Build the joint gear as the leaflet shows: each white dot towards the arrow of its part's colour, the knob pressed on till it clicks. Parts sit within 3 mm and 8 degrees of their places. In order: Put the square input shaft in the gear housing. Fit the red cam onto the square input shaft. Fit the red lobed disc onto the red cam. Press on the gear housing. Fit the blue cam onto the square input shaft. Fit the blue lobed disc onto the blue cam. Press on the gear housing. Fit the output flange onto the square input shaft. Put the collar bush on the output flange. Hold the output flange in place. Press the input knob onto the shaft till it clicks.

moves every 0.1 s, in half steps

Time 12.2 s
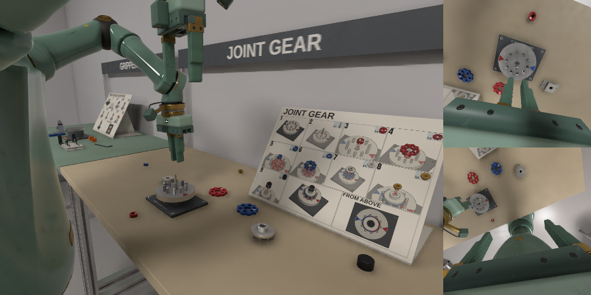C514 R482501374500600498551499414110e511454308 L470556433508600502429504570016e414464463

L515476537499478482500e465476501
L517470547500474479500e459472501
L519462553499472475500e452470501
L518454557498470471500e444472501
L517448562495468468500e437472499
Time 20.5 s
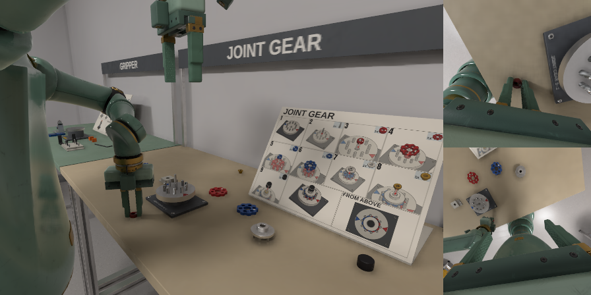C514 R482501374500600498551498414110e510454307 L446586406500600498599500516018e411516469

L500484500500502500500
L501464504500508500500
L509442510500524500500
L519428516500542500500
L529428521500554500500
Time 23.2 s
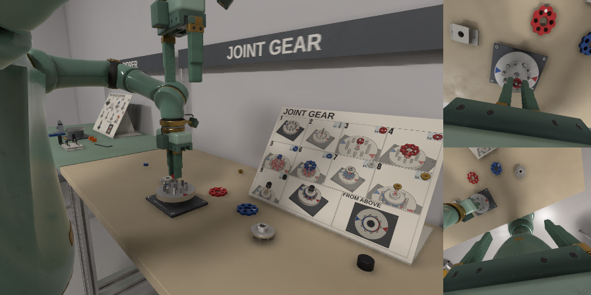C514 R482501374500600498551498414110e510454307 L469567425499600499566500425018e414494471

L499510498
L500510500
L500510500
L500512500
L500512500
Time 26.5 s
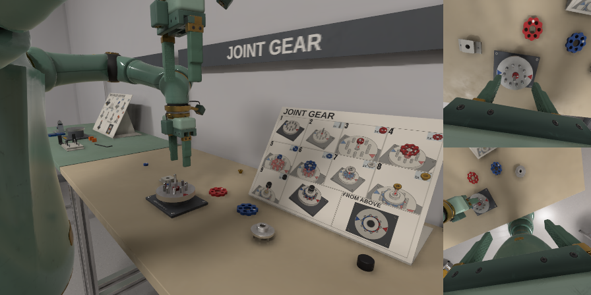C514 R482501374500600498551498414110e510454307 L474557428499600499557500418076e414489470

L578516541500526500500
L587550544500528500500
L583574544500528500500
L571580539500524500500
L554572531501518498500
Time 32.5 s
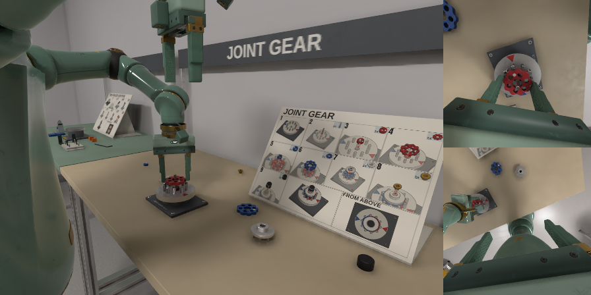C514 R482501374500600498551498414110e510454307 L468570427500600502402500481056e417486469

L500502500
L499504498
L499506498
L500508500
L500508500
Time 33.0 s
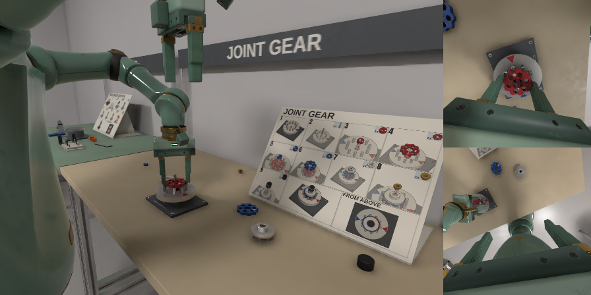C514 R482501374500600498551498414110e510454307 L468572427500600502402500481056e417487469

L500506500
hold
hold
L500500500500500500515
L500500500500500500506
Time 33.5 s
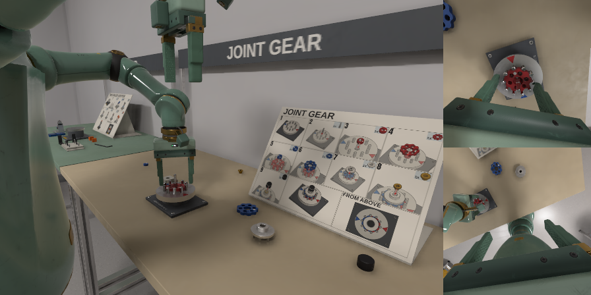C514 R482501374500600498551498414110e510454307 L468572427500600502402500481071e418488469

hold
hold
hold
hold
L500480500
L498460501
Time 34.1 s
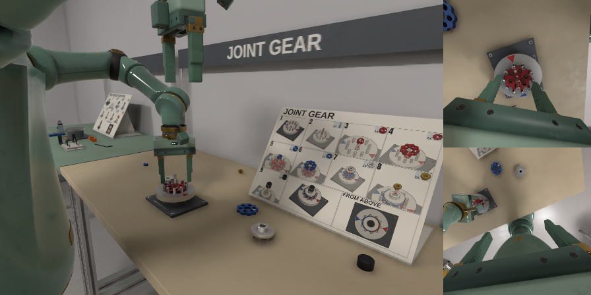C514 R482501374500600498551498414110e510454307 L468570427500600502402500481062e417487469

L497442503
L492436510500502500473
L477446537500504500500
L459464569500504500500
L446484592501506502500
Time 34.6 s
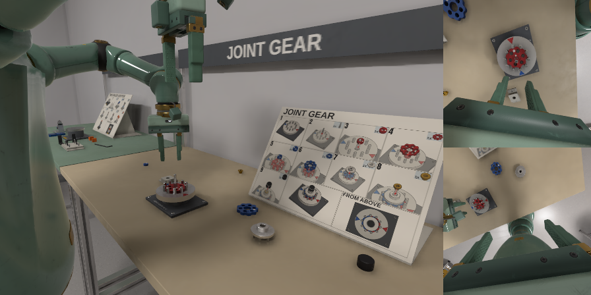C514 R482501374500600498551499414110e510454307 L462557438500600502401501484035e405480472

L439500604501508502500
L439510610501508502500
L442514612500508500500
L441520610502508499500
L441524610502508501500e428534501
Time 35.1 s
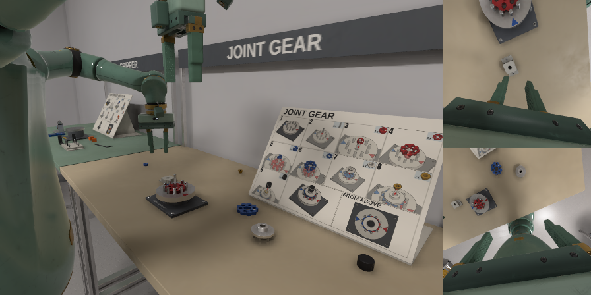C514 R482501374500600498551499414110e510454307 L446560467501600501400501492035e379485475

Re501502502 L441526610502508501500e437540497
L441528608502508501500
L440530606502508501500
L440536606501508502500
L442542607501506502500
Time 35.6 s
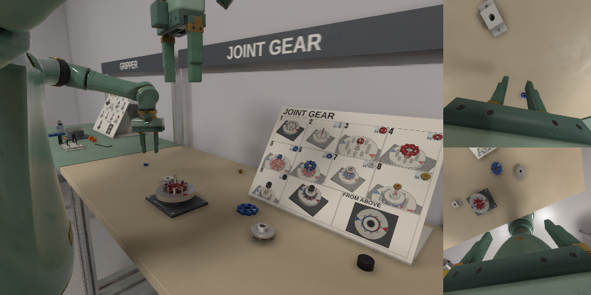C514 R482501374500600498551499414110e511454308 L431568496500600501400500499035e366492474

L445544602502506501500
L453544584
L463542562502502499500
L477534537502502499500
L489526520
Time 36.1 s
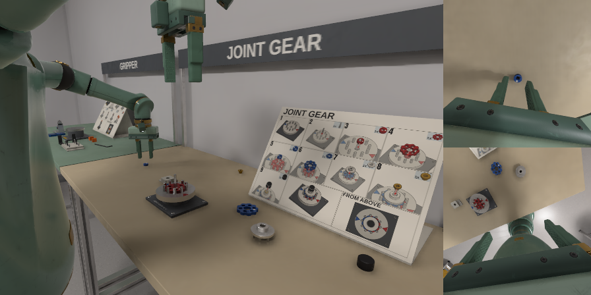C514 R482501374500600498551498414110e511454308 L422579513500600501400500502035e367495474

L496514507
hold
L500500500
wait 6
L501500498
hold
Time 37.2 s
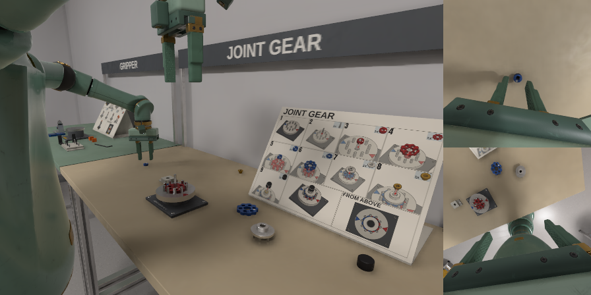C514 R482501374500600498551498414110e511454308 L422580513500600502400500502035e368496474

hold
hold
L499508498
L499516498
L499520498
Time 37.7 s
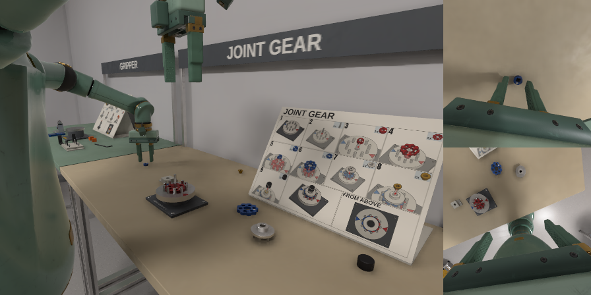C514 R482501374500600498551498414110e511454308 L422583513500600502400500502035e369496474

L499520498
L499514498
L498508499
L498504499
hold
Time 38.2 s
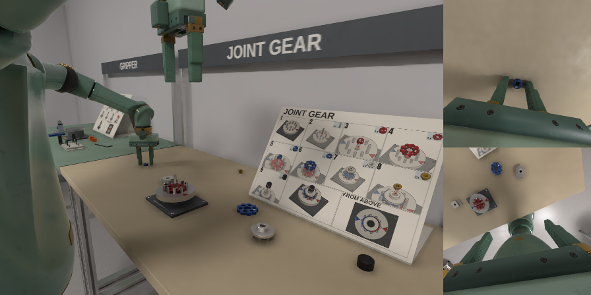C514 R482501374500600498551498414110e511454308 L422586513500600502400500502035e370497475

hold
L500498500500500500464
hold
hold
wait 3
L501482496
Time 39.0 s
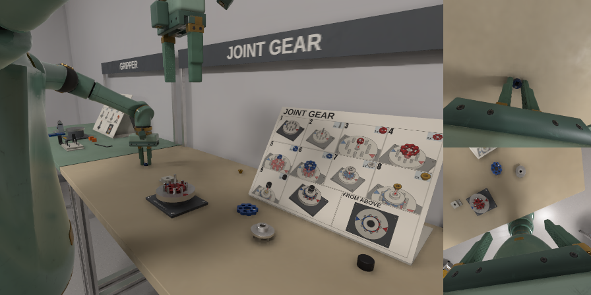C514 R482501374500600498551498414110e511454308 L422586513500600501400500502018e370497475

L505460488500498500500
L518440466500490500500
L532428441500484500500
L542430420501478502500
L549442406499472502500
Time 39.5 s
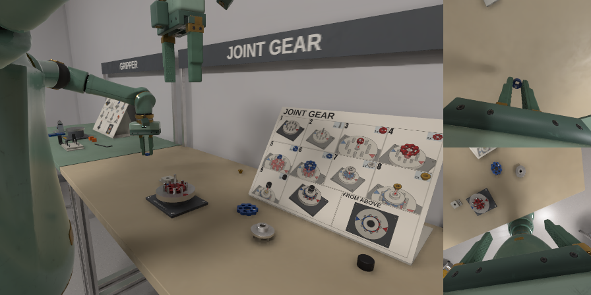C514 R482501374500600498551498414110e511454308 L428571501500600503400500491018e365494473

L553456398498468501500
L558466393498466501500
L558472388498464501500
L558476386498462499500
L558482388498462499500e560484508
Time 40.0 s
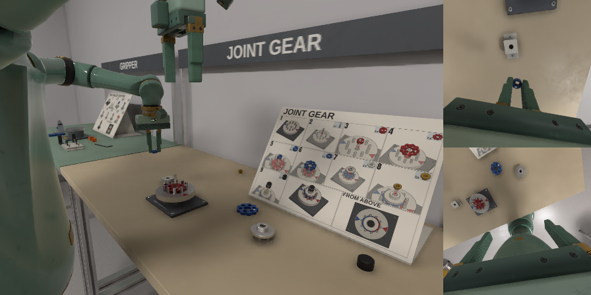C514 R482501374500600498551498414110e511454308 L443561472499600502409500460018e373491475

L558486388498464501500e574482506
L560490388500466500500e586486503
L560496388499466498500e591496500
L561500390498470499500e601500491
L559502392498474501500
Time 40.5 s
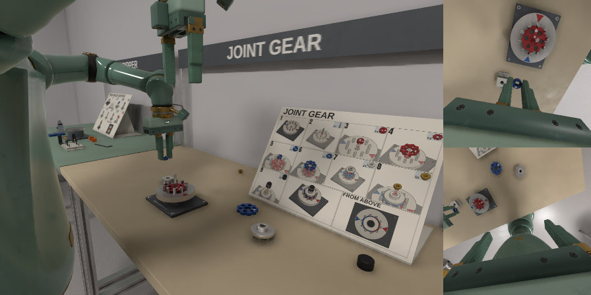C514 R482501374500600498551498414110e511455308 L459559443498600502426500433018e397489475

L549508408498480499500
L536518428498486499500
L525518454
L513518473
L505510488499498498500
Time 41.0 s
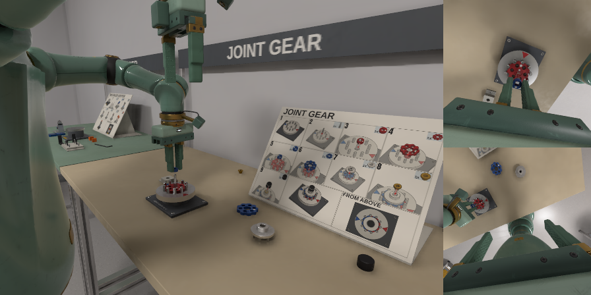C514 R483501374500600498551498414110e511454308 L468563426498600501433500426018e413491471

hold
L498500499500500500500
hold
L500500500
hold
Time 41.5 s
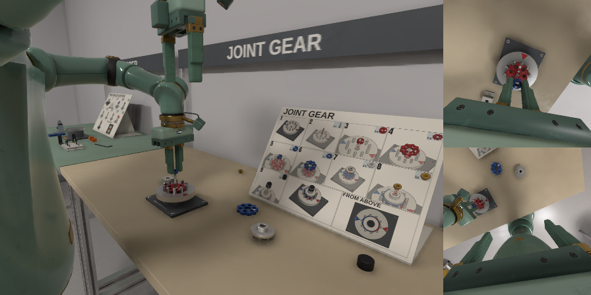C514 R482501374500600498551498414110e511454308 L468564426499600501434500425018e413492471

hold
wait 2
L498502501
L498506501
L498508501
L500508500
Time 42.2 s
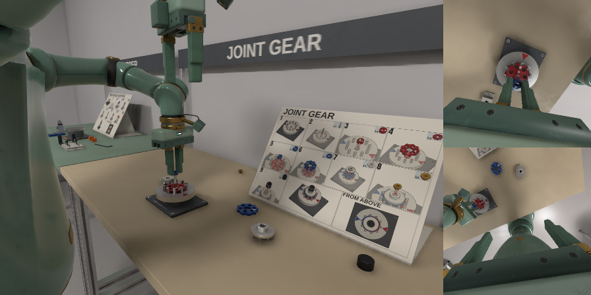C514 R482501374500600498551498414110e511454308 L468565426499600501434500425018e413492471

L500510500
L498510499
L498510499
L500508500
L500508500
